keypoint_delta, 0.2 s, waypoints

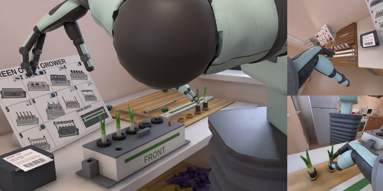R 196 358 1288, 66 74 7, 10 0 -99, 1, tips 13 28 104, 14 47 105, 5 36 57. L -146 86 561, 0 100 0, 100 0 3, 81, tips 13 10 103, 18 -89 104, 3 -90 105. Base. Camera 421, -1 25 97, 100 5 0

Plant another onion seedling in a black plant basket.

R500499501500500495499500504t501510497i501490496m500500498 L500500500500500500500500500
